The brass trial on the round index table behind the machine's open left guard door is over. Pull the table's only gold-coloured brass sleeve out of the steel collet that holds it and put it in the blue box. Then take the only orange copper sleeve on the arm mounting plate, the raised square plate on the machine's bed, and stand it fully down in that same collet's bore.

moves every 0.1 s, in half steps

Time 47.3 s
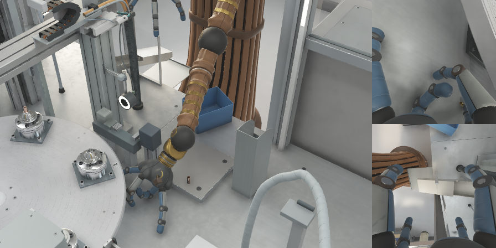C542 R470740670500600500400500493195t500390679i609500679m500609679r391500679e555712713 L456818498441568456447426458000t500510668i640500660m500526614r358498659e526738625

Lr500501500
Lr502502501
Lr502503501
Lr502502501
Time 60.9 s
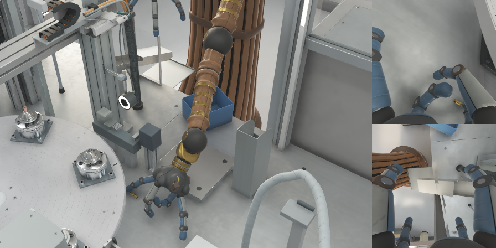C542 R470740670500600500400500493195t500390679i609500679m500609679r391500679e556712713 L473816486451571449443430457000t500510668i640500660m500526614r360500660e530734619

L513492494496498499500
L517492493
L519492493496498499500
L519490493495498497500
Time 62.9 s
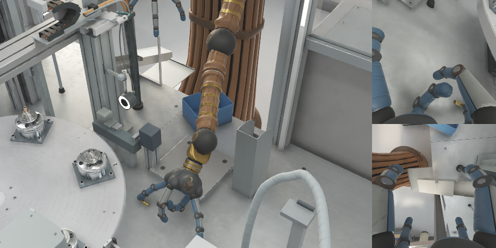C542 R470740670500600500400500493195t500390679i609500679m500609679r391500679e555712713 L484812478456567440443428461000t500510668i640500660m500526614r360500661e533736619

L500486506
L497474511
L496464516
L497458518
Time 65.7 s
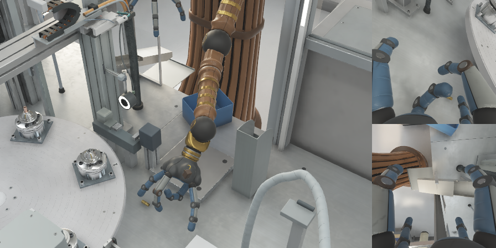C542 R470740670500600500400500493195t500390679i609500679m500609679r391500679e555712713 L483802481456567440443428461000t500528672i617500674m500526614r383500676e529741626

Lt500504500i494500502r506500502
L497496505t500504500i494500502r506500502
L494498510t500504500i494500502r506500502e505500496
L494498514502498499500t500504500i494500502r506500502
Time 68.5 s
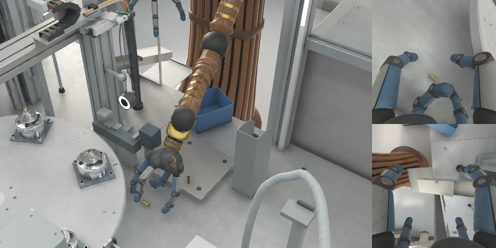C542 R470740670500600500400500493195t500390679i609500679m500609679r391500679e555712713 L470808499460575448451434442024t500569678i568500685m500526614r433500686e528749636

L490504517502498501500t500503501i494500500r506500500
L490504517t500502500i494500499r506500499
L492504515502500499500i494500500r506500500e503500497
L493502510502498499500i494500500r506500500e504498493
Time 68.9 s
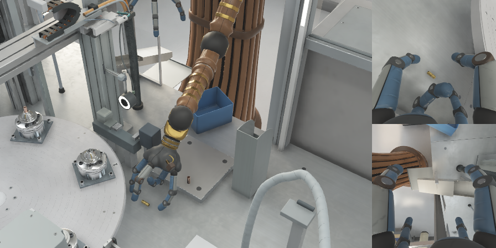C542 R470740670500600500400500493195t500390679i609500679m500609679r391500679e555712713 L468810502460576449452435441027t500572679i561500684m500526614r440500686e529750638

L496500507i494500499r506500499
Li494500499r506500499
L499498504i494500499r506500499e506496492
L499498504i494500499r506500499e507496490
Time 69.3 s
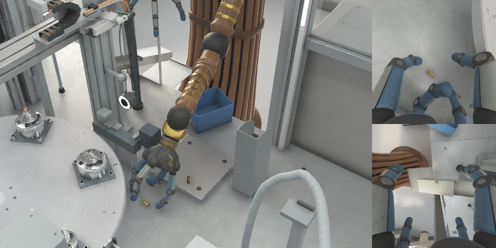C542 R470740670500600500400500493195t500390679i609500679m500609679r391500679e556712713 L467810503461576449453436440027t500572679i554500684m500526614r447500685e530751638

Li494500499r506500499e502496491
Li494500499r506500499
Li494500499r506500499
Li494500499r506500499
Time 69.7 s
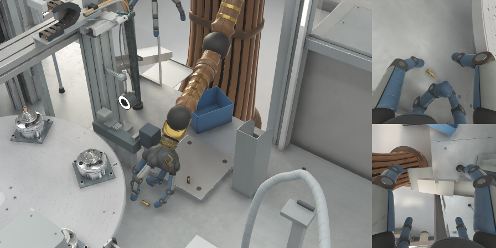C542 R470740670500600500400500493195t500390679i609500679m500609679r391500679e556712713 L467811503461576449453436440027t500572679i547500683m500526614r454500684e530751638

Li494500498r506500498
Li494500498r506500498
L499500502i494500498r506500498
L498502501i495500499r506500498
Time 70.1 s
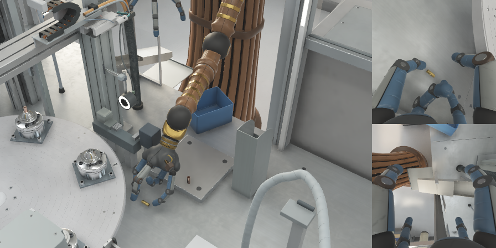C542 R470740670500600500400500493195t500390679i609500679m500609679r391500679e556712713 L467811503461576449453436440027t500572679i540500681m500526614r461500682e530751638

L498506499i495500499r505500498
L496508499i496500499r504500498
L496508499i496500499r503500499
L498508501i497500499r502500499
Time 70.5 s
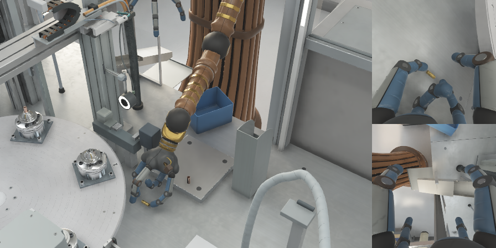C542 R470740670500600500400500493195t500390679i609500679m500609679r391500679e556712713 L466813502461576449453436440027t500572679i535500679m500526614r466500679e530750636

L498510501
L498508501500498500500
L499506502i499500500
L499504504
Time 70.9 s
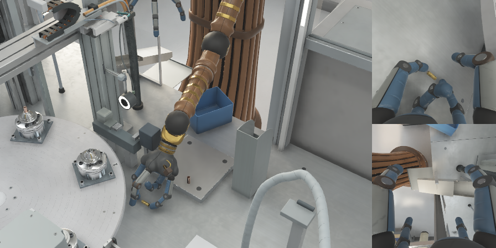C542 R470740670500600500400500493195t500390679i609500679m500609679r391500679e556712713 L466816502461577449453436439027t500572679i533500679m500526614r467500679e529749636

L501504504
L501504502
L501504502
hold
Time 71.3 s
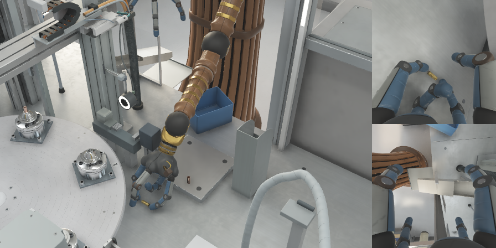C542 R470740670500600500400500493195t500390679i609500679m500609679r391500679e556712713 L466817502461576449453436439027t500572679i532500679m500526614r468501679e529749635

L501504504r500499501
Li500498500r500498501
Lr500497501
Li500497500
Li500496501
hold
Li500499500
L501502504i501499500
L501500504
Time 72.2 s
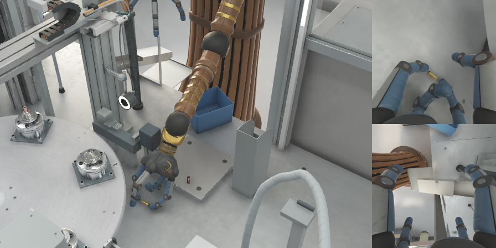C542 R470740670500600500400500493195t500390679i609500679m500609679r391500679e555712713 L466817502461576448453435440027t500572679i532500679m500526614r468501679e529749635

hold
Li502498500
hold
hold
Li497501500r503499500
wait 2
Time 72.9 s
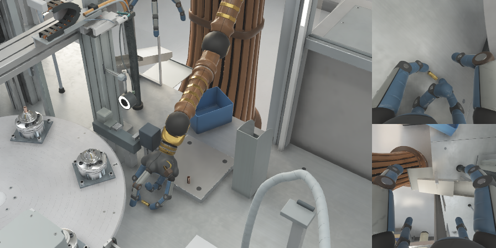C542 R470740670500600500400500493195t500390679i609500679m500609679r391500679e556712713 L466817502461576449453435439027t500572679i531500679m500526614r470501679e529749636

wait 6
L501498504
L501496504
Lr501498500
Lr502499500
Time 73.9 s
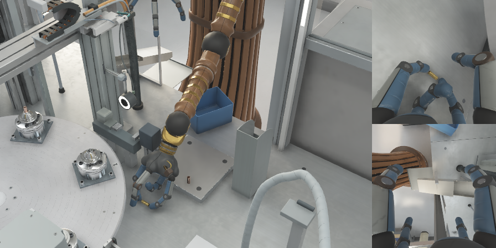C542 R470740670500600500400500493195t500390679i609500679m500609679r391500679e556712713 L466816502461577449453436439027t500572679i530501679m500526614r472501679e529749636

hold
Lr502499500
Lr502499500
hold
Lr502499500
Lr502499500
hold
L499496502r502499500
hold
Lr502499500
hold
Lr502499500
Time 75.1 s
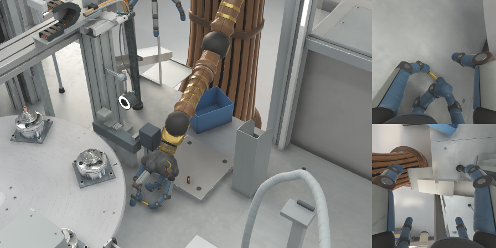C542 R470740670500600500400500493195t500390679i609500679m500609679r391500679e556712713 L466816502461577449453436439027t500572679i530501679m500526614r477500679e529749636

hold
Li497500500r500500499
Lr503500500
Li497499500r503500500
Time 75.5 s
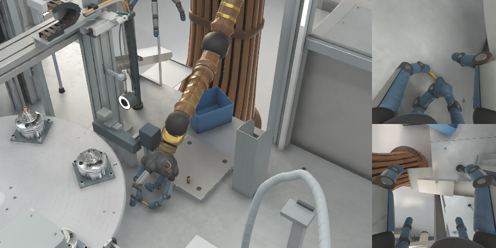C542 R470740670500600500400500493195t500390679i609500679m500609679r391500679e556712713 L466816502461577449453436439027t500572679i527501679m500526614r479500679e529749636

Li497499500r503500500
Li497500500r503500500
Li497500500r503499500
Li497500500
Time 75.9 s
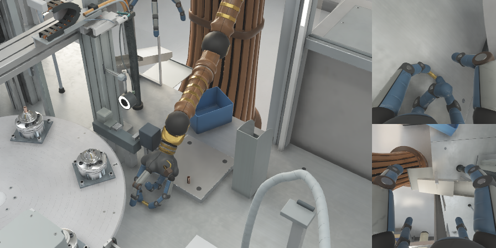C542 R470740670500600500400500493195t500390679i609500679m500609679r391500679e556712713 L466816502461577449453436439027t500572679i526500680m500526614r480500680e529749636

Lr503499500
Li497499500
Lr504499500
Lr505498499
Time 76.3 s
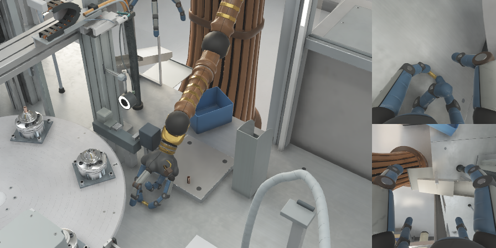C542 R470740670500600500400500493195t500390679i609500679m500609679r391500679e556712713 L466816502461576449453436439027t500572679i526500681m500526614r481500681e529749636

hold
hold
L501498502
L503494503
L503492503
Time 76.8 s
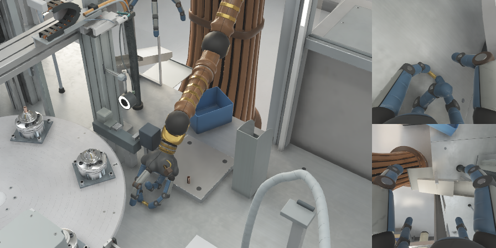C542 R470740670500600500400500493195t500390679i609500679m500609679r391500679e555712713 L466816502461577449453436439027t500572679i527500681m500526614r481499682e529749636

L503488503
L501486504r503502498
L501488504r503503498
L501490502i498500500r501504499
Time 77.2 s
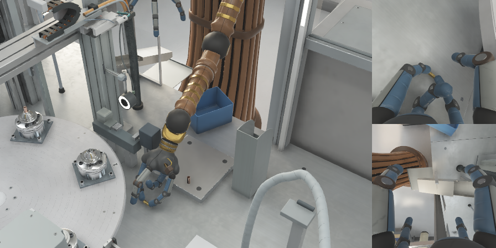C542 R470740670500600500400500493195t500390679i609500679m500609679r391500679e556712713 L467814502461577449453436439027t500572679i524499680m500526614r485500680e530750637

L501490502r501501499
Lr500499499
L501496504
Lr500499500
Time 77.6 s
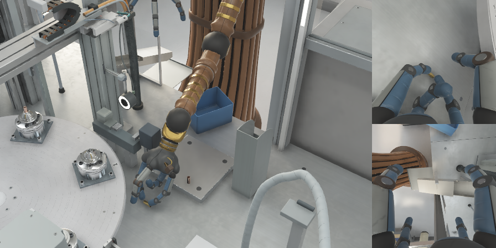C542 R470740670500600500400500493195t500390679i609500679m500609679r391500679e556712713 L467813502461577449453436439027t500572679i523499680m500526614r485501678e530750637

hold
hold
L504488501502502499500
L512474499503502497500
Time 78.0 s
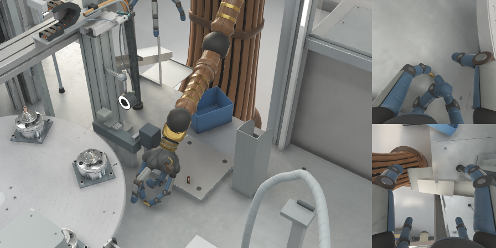C542 R470740670500600500400500493195t500390679i609500679m500609679r391500679e556712713 L468812502461577450453436439027t500572679i523499680m500526614r485500679e530750637

L524456489508504492500
L534446482515506487500
L542440474520508484500
L548440470522508481500
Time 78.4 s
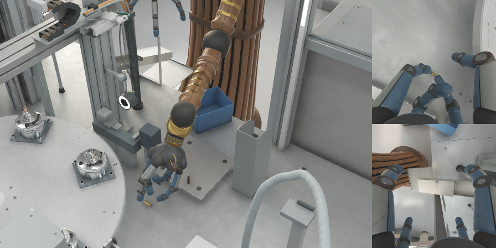C542 R470740670500600500400500493195t500390679i609500679m500609679r391500679e556712713 L476801498467586460444448435027t500572679i523499680m500526614r485500679e529743628

L549442468520508482500
L546448471519506484500
L536460480514504490500
L522474490507502494500
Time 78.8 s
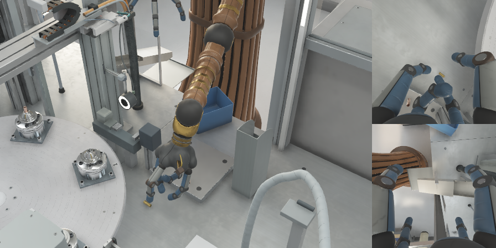C542 R470740670500600500400500493195t500390679i609500679m500609679r391500679e556712713 L485793492474592472437462432027t500572679i523500680m500526614r485500679e530727614

L510488497
hold
hold
hold
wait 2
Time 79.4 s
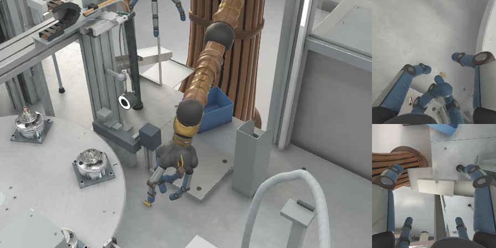C542 R470740670500600500400500493195t500390679i609500679m500609679r391500679e556712713 L486792491475593472437462432027t500572679i523500680m500526614r485500679e530726612

L499498504
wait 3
Lt500502501i507500502m500498507r493500503
Lt500511503i533500507m500478540r466500510
Lt500520503i577500503m500427568r418500505
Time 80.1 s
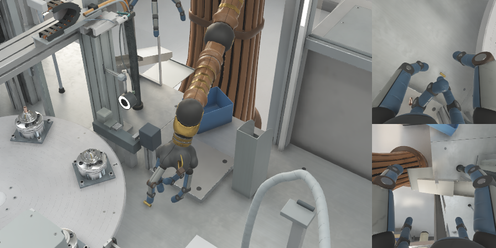C542 R470740670500600500400500493195t500390679i609500679m500609679r391500679e556712713 L485792491475593472437462432043t500580681i542499686m500516638r466500686e530726612

Lt500530500i602500484m500389559r394500487
Lt500525498i582501476m500390527r408500473
Li546501478m500436502r448500476
Lt500506498i518500488m500464492r479500486
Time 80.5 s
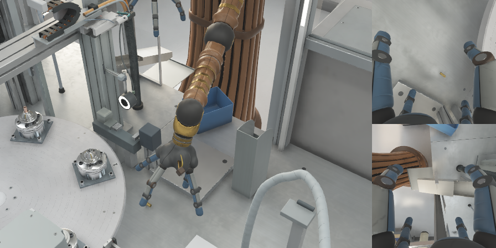C542 R470740670500600500400500493195t500390679i609500679m500609679r391500679e556712713 L485792491475593472437462432185t500608680i636500666m500403683r363500665e530726612

Lt500503499i511500491r488500490
Li508500493
hold
hold
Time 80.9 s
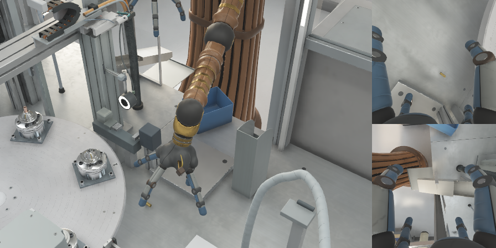C542 R470740670500600500400500493195t500390679i609500679m500609679r391500679e556712713 L485792491475593472437462432195t500611679i645500658m500390679r355500658e530726612

L498500507502500499500t500490500m500505500
L494504510503498497500t500487500m500511500
L496502509t500489500m500511500
Lt500492500m500511500
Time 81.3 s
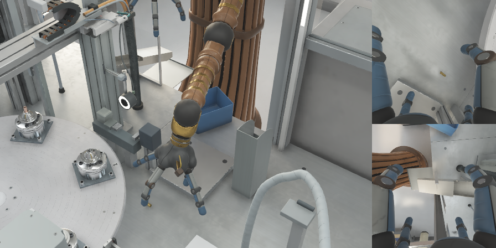C542 R470740670500600500400500493195t500390679i609500679m500609679r391500679e556712713 L485793492476593474437464431176t500597679i645500658m500402679r354500658e530725612

Lt500495500m500511500
Lt500495500m500511500
Lt500495500m500511500
Lt500493500m500511500
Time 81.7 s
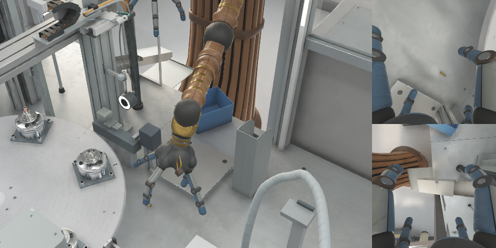C542 R470740670500600500400500493195t500390679i609500679m500609679r391500679e556712713 L485793492476593474437464431155t500590679i645500658m500415679r354500658e530725612

Lt500493500m500511500
Lt500492500m500511500
R499500504 Lt500492500m500511500
R501506504e499504496 Lt500492500m500511500e502500493
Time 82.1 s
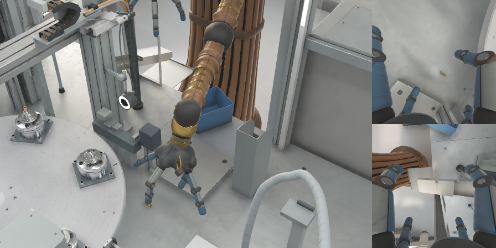C542 R470740670500600500400500493195t500390679i609500679m500609679r391500679e556712713 L485793492476593474437464431132t500580679i645500658m500429679r354500658e530725612

R501514504e499514496 Lt500492500m500512500e502510493
R499522502e498522494 L501496504t500492500m500512500e500516494
R499526502e496526495 Lt500492500m500512500e498518494
R499532502e497532497 Lt500490500m500513500e498520492
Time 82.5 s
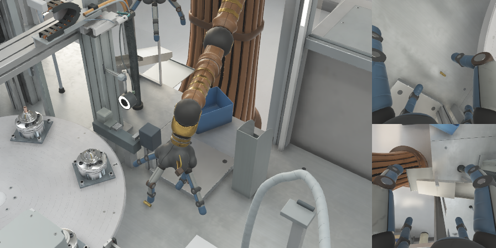C542 R470746670500600500400500493195t500390679i609500679m500609679r391500679e556716713 L485793492476593473437464431107t500570679i645500658m500443679r354500658e530730612

R499536504e497536497 Lt500488500m500513500e498524492
R501538504e499538496 Lt500488500m500513495e496526493
R501536504e499538496 Lt500487499m500513489e495526491
R499536502e496538495 Lt500487500m500511488e497522490
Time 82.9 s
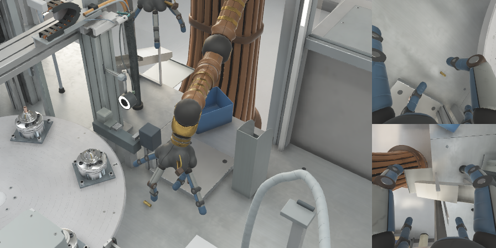C542 R470754670500600500400500493195t500390679i609500679m500609679r391500679e556725713 L485793492476593473437464431074t500554679i645500658m500460672r354500658e529738612

R499534502e496536495 L499496502t500487497m500511489e497520490
R499530502e497532497 Lt500488492m500511493e497516490
R501524504e497526497 Lt500489488m500511496e498512492
R501520504e497518497 Lt500488487
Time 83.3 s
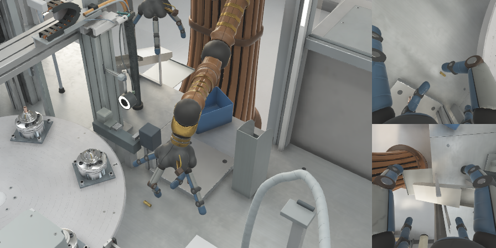C542 R470761670500600500400500493195t500390679i609500679m500609679r391500679e556732713 L485793492476593473437464431045t500538669i645500658m500473663r354500658e528743611

R499512502e497512497 L499500504t500488492m500505500
R499504502e499504496 Lm500505500
L501498504t500495499
Lt500496500
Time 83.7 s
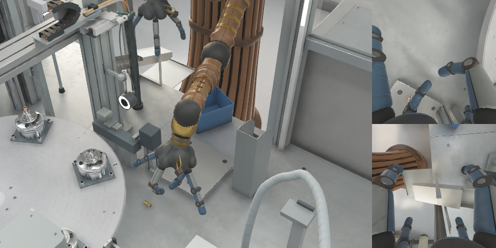C542 R470762670500600500400500493195t500390679i609500679m500609679r391500679e556733713 L485793492476593473437464431029t500527663i645500658m500478663r354500658e528744611

Lt500496500
Lt500495500
L499500502t500497498i499500501m500504498r501500501
L497510505500498500500t500498500i501500500m500500501r499500500
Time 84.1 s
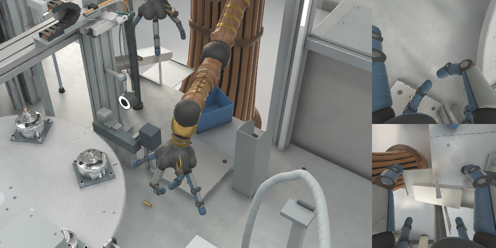C542 R470762670500600500400500493195t500390679i609500679m500609679r391500679e556733713 L485793492476593474437464431022t500522662i645500658m500480662r355500658e528744611

L497524505502498499500t500499500m500499500
L490546509503498497500m500498501
L483560513505498495500
L470562521505496495500
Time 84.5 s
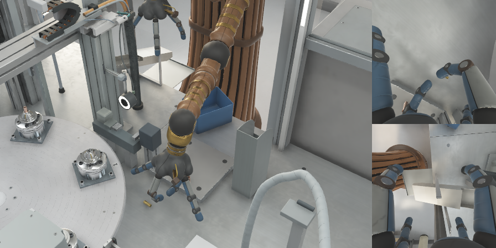C542 R470762670500600500400500493195t500390679i609500679m500609679r391500679e556733713 L482805494479595477437469429023t500521663i645500659m500479663r355500659e527744611

L459554524505496495500
L447542527507496494500
L443528528505496495500
L455516523503498495500
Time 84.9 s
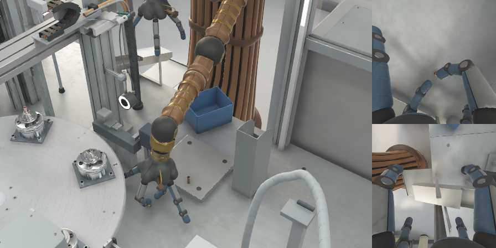C542 R470762670500600500400500493195t500390679i609500679m500609679r391500679e556733713 L471814499484597480438474426023t500521663i645500659m500479663r355500659e522739610

L471506516
L486498510
hold
L499496504
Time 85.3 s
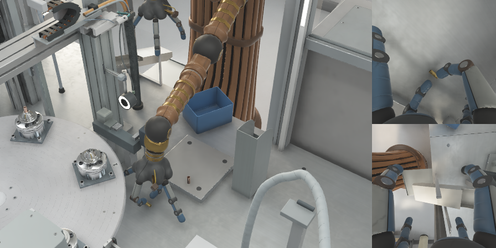C542 R470762670500600500400500493195t500390679i609500679m500609679r391500679e556733713 L468815500484597481438475425023t500521663i645500659m500479663r355500659e520736610

hold
hold
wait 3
L502496506
hold
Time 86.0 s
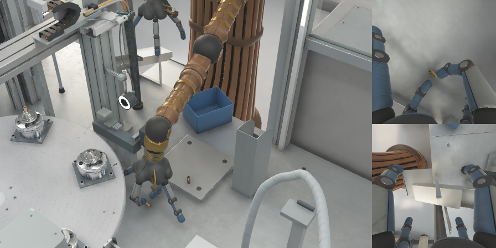C542 R470762670500600500400500493195t500390679i609500679m500609679r391500679e556733713 L468815500484597481438475426023t500521663i645500659m500479663r355500659e520737610

L502496506
hold
hold
L499502504
